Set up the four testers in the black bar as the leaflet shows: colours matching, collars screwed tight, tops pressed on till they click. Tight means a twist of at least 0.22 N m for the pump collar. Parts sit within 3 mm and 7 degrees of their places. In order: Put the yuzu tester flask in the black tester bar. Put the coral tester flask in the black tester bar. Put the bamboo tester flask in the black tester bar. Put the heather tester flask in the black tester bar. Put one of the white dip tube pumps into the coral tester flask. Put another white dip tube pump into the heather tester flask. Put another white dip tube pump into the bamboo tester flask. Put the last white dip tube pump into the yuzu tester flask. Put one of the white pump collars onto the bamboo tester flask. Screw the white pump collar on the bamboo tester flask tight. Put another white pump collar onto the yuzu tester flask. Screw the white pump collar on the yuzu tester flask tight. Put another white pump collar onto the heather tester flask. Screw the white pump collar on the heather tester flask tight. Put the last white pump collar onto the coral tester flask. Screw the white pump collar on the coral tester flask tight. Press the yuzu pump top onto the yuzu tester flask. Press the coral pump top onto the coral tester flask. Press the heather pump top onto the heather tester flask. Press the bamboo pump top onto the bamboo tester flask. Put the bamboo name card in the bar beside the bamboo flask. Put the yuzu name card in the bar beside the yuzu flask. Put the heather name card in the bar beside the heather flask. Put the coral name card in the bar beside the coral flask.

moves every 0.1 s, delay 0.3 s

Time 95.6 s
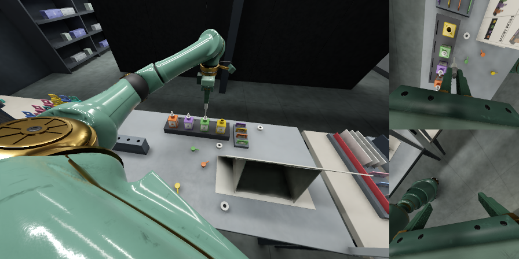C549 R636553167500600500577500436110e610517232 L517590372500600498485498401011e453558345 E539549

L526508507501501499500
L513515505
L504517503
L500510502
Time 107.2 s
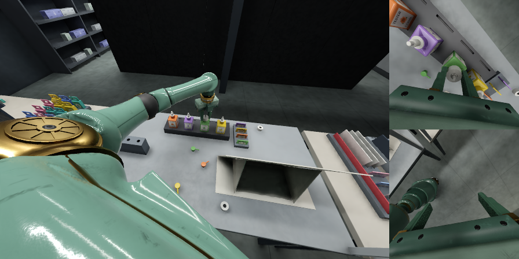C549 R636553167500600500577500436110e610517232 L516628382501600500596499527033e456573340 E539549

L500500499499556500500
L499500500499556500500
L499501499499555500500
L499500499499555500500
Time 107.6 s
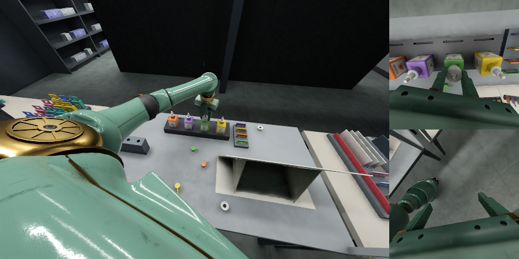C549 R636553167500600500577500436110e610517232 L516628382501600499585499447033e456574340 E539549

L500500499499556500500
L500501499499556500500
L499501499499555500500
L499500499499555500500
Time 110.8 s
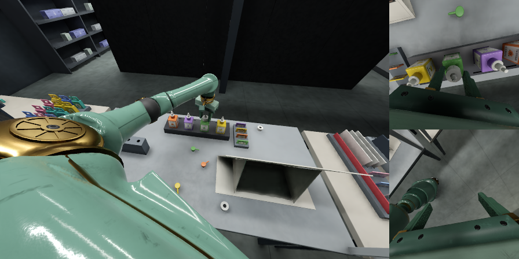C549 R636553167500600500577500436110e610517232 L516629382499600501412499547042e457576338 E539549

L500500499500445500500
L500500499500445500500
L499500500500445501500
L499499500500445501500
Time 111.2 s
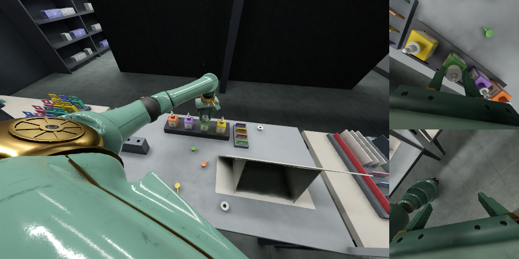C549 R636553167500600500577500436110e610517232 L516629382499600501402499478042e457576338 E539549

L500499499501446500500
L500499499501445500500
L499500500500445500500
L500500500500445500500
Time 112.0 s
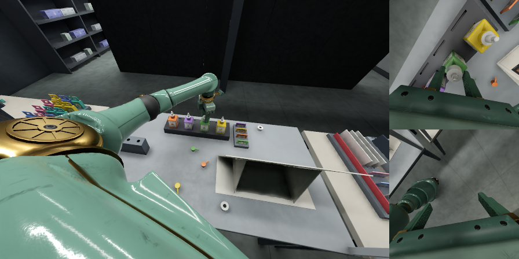C549 R636553167500600500577500436110e610517232 L516629382500600499539499408042e457574339 E539549

L500500500501445500500
L500500500501445500500
L499499500500445500500
L499499500500450500500
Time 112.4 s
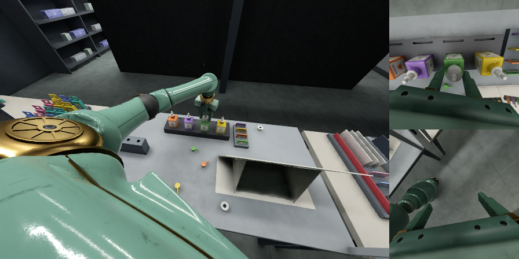C549 R636553167500600500577500436110e610517232 L516629382501600499590499457042e456573340 E539549

L500500500500468500500
hold
hold
hold
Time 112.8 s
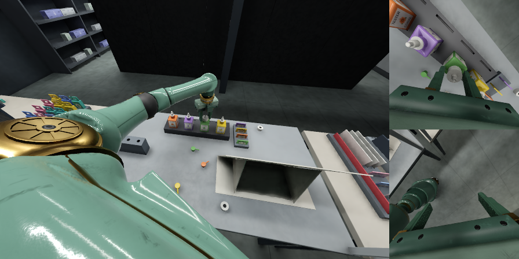C549 R636553167500600500577500436110e610517232 L516629382501600500594499535042e456573340 E539549

L499499499500500500460
L499499499500500500460
L500500500500500500463
L500500500
hold
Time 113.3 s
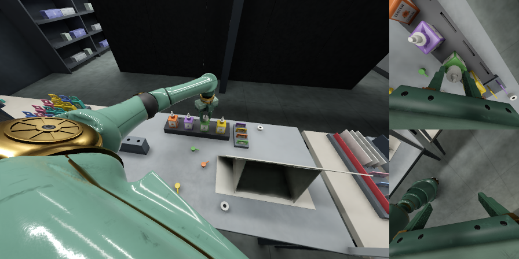C549 R636553167500600500577500436110e610517232 L516629382501600500590499544037e456572340 E539549

L500501500
hold
hold
L499500500500512500500
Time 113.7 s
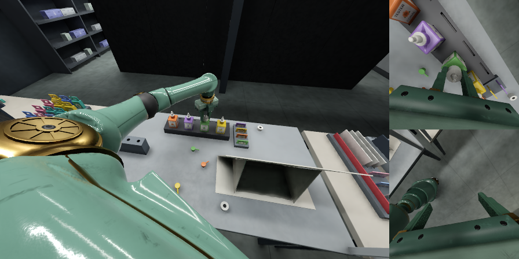C549 R636553167500600500577500436110e610517232 L516629382501600500590499544032e456572340 E539549

L499501500500534500500
L499501499500549499500
L499500499500554500500
L500501499499555500500
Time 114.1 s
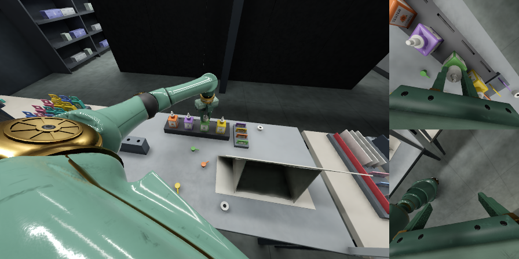C549 R636553167500600500577500436110e610517232 L516629382501600500595499531032e456572340 E539549

L500501499499555500500
L499500499499554500500
L499500499499554500500
L499501499499555500500
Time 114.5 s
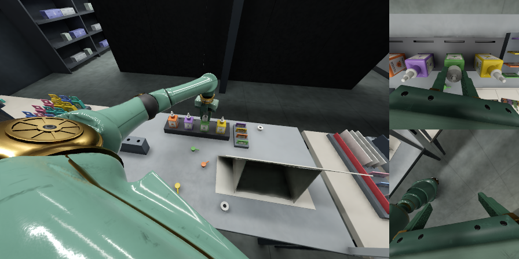C549 R636553167500600500577500436110e610517232 L516629382501600500588499453032e456573340 E539549

L500501499499555501500
L499500499498555501500
L499500499498554501500
L499501499499555500500
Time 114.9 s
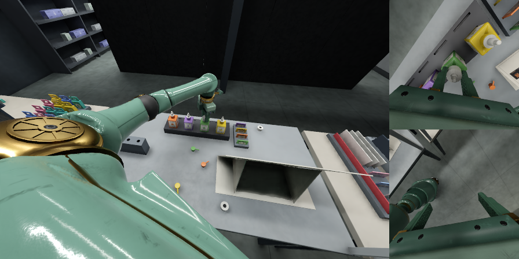C549 R636553167500600500577500436110e610517232 L516629382501600500525500403032e456574339 E539549

L499501499499555500500
L499500499499555500500
L499501499499554501500
L499501499499555501500
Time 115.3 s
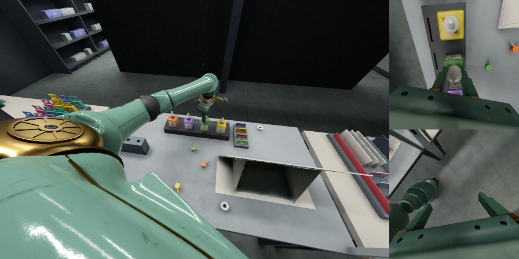C549 R636553167500600500577500436110e610517232 L516629382500600500447500415032e457575339 E539549

L499501500499556501500
L499500500499555501500
L499500500499554501500
L499501500499555501500
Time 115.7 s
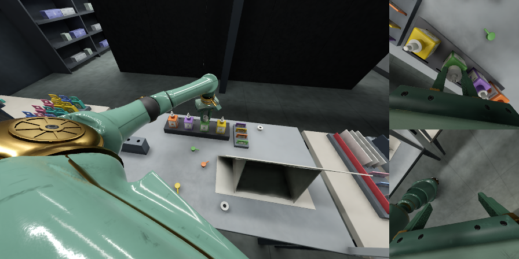C549 R636554167500600500577500436110e610517232 L516629382500600501402500482032e457575339 E539549

L498501500500555501500
L498501500500554501500
L499500501500555501500
L499500501500543501500
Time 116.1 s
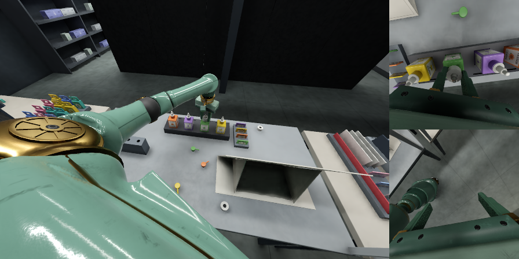C549 R636553167500600500577500436110e610517232 L516629382500600500419500559032e457576338 E539549

L499500500500521500500
hold
hold
hold
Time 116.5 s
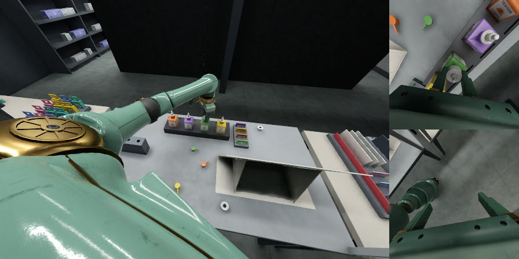C549 R636553167500600500577500436110e610517232 L516629382500600501475499597032e457576338 E539549

L499500500500500501514
L499500500500500501509
hold
hold
L500499500500488500500
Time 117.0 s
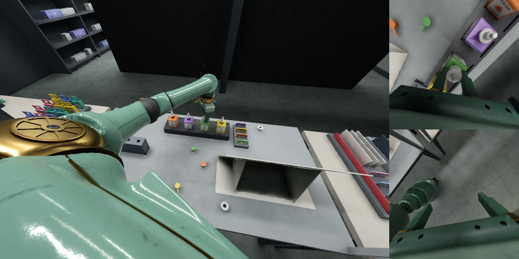C549 R636553167500600500577500436110e610517232 L516629382501600501476499597032e457576338 E539549

L500499500501466500500
L500499499501450500500
L500499499501446500500
L500500500501446500500
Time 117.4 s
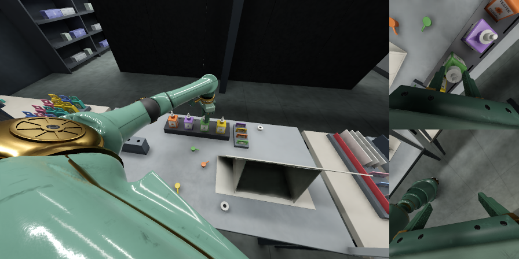C549 R636553167500600500577500436110e610517232 L516629382500600501470499595041e457576338 E539549

L499500500500445500500
L499499500500446500500
L500499500501446500500
L500500499501445500500
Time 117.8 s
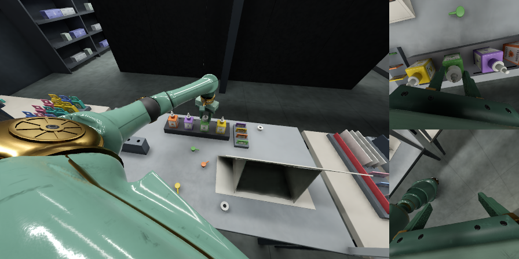C549 R636553167500600500577500436110e610517232 L516629382499600501411499546041e457576338 E539549

L500500499500445500500
L500499499500446500500
L500499500500445501500
L499500500501445501500
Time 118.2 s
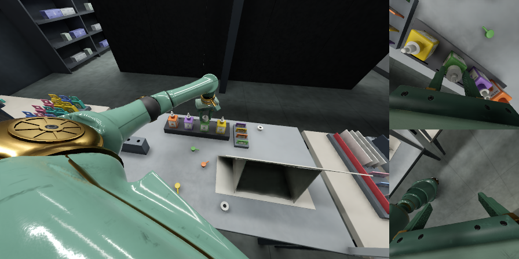C549 R636553167500600500577500436110e610517232 L516629382499600500406499467041e457575339 E539549

L500500499501445500500
L500499499501445500500
L500499500500445500500
L500500500500446500500
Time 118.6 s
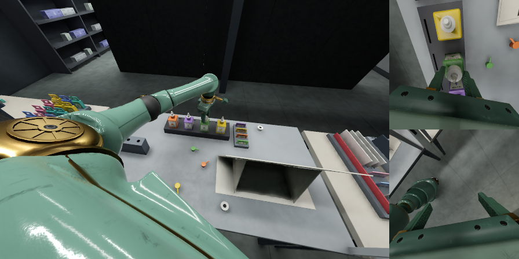C549 R636553167500600500577500436110e610517232 L516629382499600499451499413041e458574339 E539549

L500500500501446500500
L500499500501446500500
L500499499500445500500
L499500499500445500500
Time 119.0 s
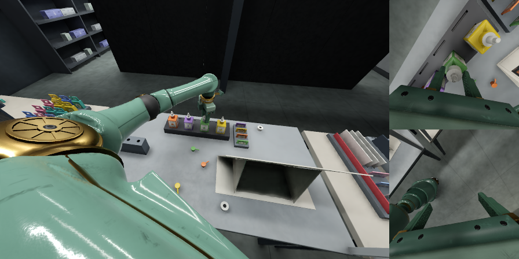C549 R636553167500600500577500436110e610517232 L516629382500600499540499408041e457574339 E539549

L499500500501444500500
L499499500501445500500
L500499500501446500500
L500500500500458500500
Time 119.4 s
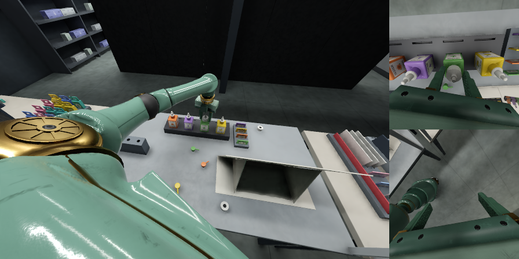C549 R636553167500600500577500436110e610517232 L516629382501600499594499467041e456573340 E539549

L500500500500479500500
hold
hold
L500499499500501500460
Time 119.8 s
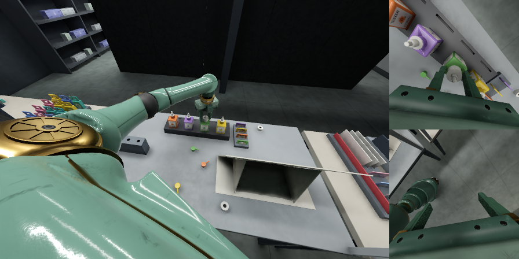C549 R636553167500600500577500436110e610517232 L516629382501600500591499541041e456572340 E539549

hold
hold
hold
L499500500
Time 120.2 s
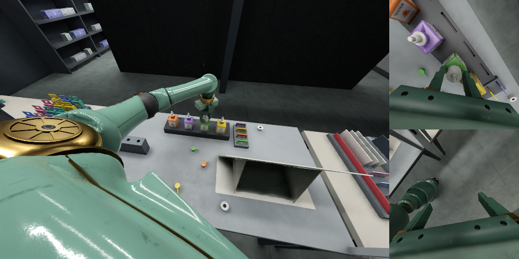C549 R636553167500600500577500436110e610517232 L516629382501600500589499545033e456572340 E539549

L499501500
hold
L500502500
L500501500500503500500
L499501500500523500500
L499501500500543500500
L499501500499553500500
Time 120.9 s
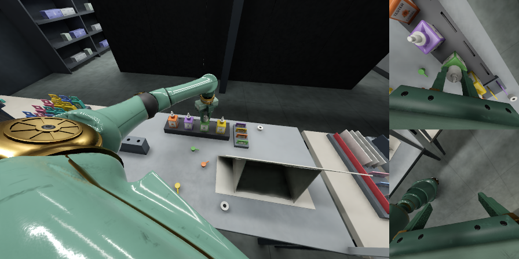C549 R636554167500600500577500436110e610518232 L516629382501600500590499544033e456572340 E539549

L499501499499555500500
L499501499499556500500
L499501500499555500500
L499501500499555500500
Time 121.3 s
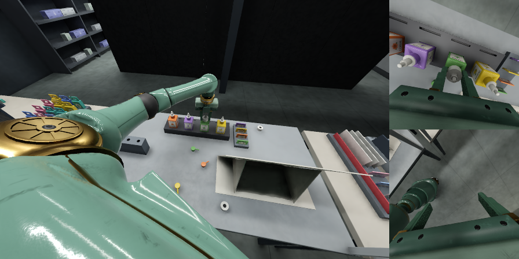C549 R636554167500600500577500436110e610518232 L516629382501600500600499494033e456573340 E539549

L499501499499555500500
L499501499499555500500
L500500500499554500500
L500500499499555500500
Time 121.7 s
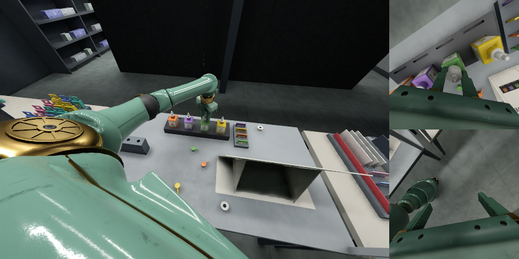C549 R636554167500600500577500436110e610517232 L516630382500600499554499416033e457574340 E539549

L500501499499555500500
L499501499499556500500
L499500499499555500500
L499500499499554500500
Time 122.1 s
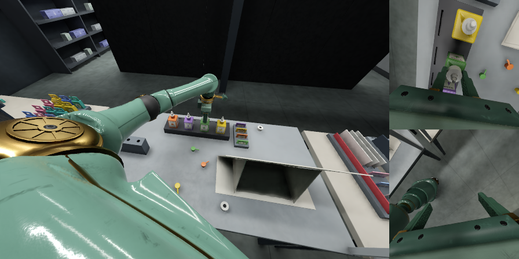C549 R636553167500600500577500436110e610517232 L516630382500600500475500403033e457574339 E539549

L499501499498555501500
L499501499499555501500
L499501499499555500500
L499501500499555501500
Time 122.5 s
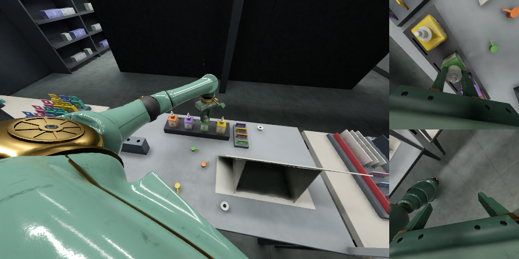C549 R636553167500600500577500436110e610517232 L516630382500600500412500453033e457575339 E539549

L499501500499554501500
L499501500499555501500
L499501500499555500500
L499500500500554500500
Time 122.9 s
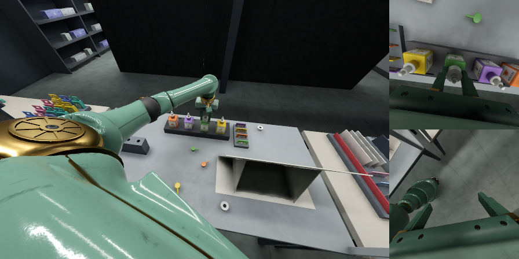C549 R636553167500600500577500436110e610517232 L516630382500600501405499532033e457576339 E539549

L499500500500552500500
L499500501500533500500
hold
hold
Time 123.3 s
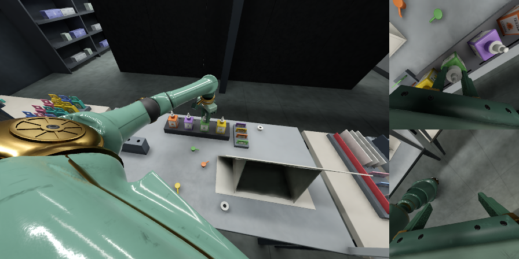C549 R636553167500600500577500436110e610518232 L516630382500600501450499586033e457576338 E539549

hold
L499500500500500501514
L499500500500500501509
hold
hold
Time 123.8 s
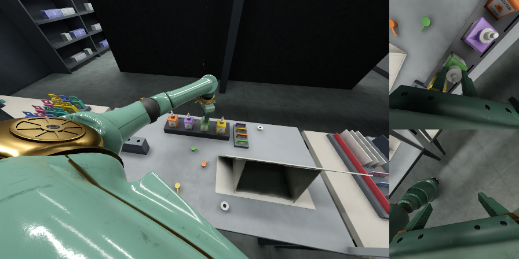C549 R636553167500600500577500436110e610517232 L516630382500600501476499597033e457576338 E539549

L500499499500488500500
L500499499501466500500
L500500500501451500500
L500500500501446500500
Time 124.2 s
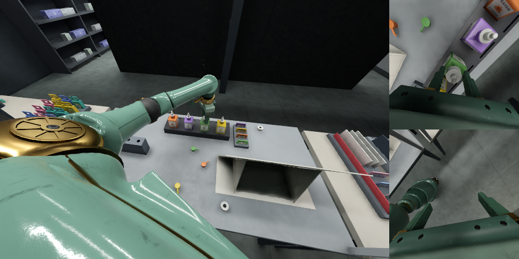C549 R636553167500600500577500436110e610517232 L516630382500600501476499597042e457576338 E539549

L500499500501445500500
L500499500501445500500
L499499500500445500500
L499500499500444500500
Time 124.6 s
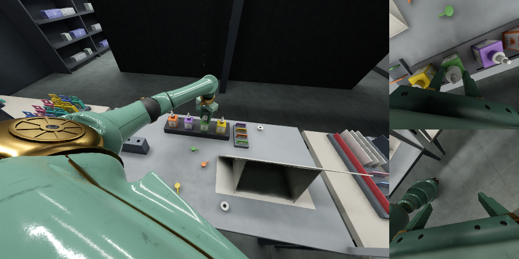C549 R636553167500600500577500436110e610517232 L516630382499600501424499564042e457576338 E539549

L500500499501445500500
L500500499501446500500
L500499500500446500500
L500499500500445500500
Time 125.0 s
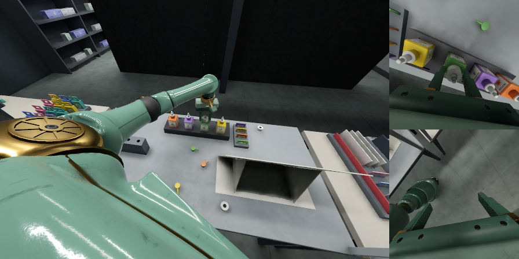C549 R636553167500600500577500436110e610517232 L516630382499600500401499487042e458575339 E539549

L500500499501445500500
L499500499501445501500
L499499500500446500500
L500499500500446500500
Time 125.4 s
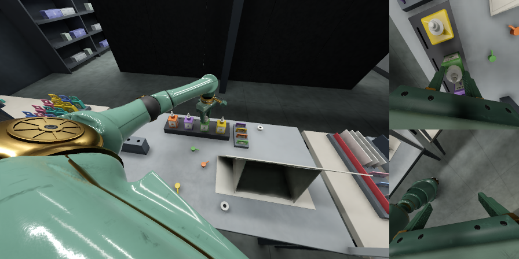C549 R636553167500600500577500436110e610517232 L516630382500600499442499419042e457575339 E539549

L500500499500446500500
L501500499501444500500
L500499500501445500500
L500499500500446500500
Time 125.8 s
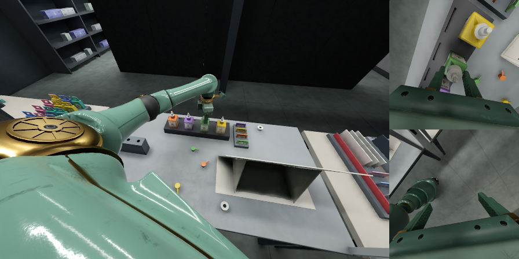C549 R636553167500600500577500436110e610517232 L516630382500600499520499402042e457574339 E539549

L500499500500445500500
L499500500501445500500
L499500500501445500500
L499500500500445500500
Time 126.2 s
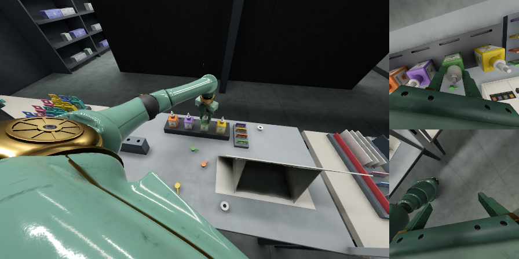C549 R636553167500600500577500436110e610517232 L516630382501600500580499440042e456574340 E539549

L500499500500457500500
L500499500500479500500
hold
hold
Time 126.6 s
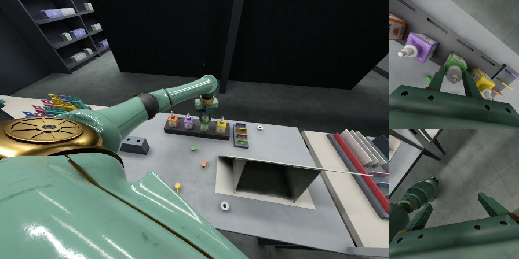C549 R636553167500600500577500436110e610517232 L516630382501600500596499527042e456573340 E539549

L499500499500500500460
L500500499500500500460
L500500500500501500460
hold
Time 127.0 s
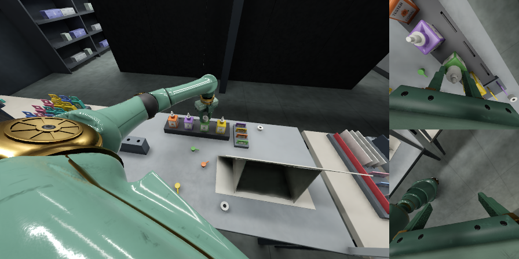C549 R636553167500600500577500436110e610517232 L516630382501600500589499545042e456573340 E539549

L500500500501500500500
hold
hold
L499501500
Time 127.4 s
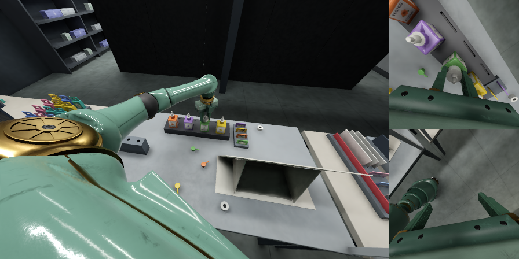C549 R636553167500600500577500436110e610517232 L516630382501600500590499544033e456573340 E539549

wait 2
L500501499500503500500
L500501499500521500500
L499501500499541500500
L499500500499550500500
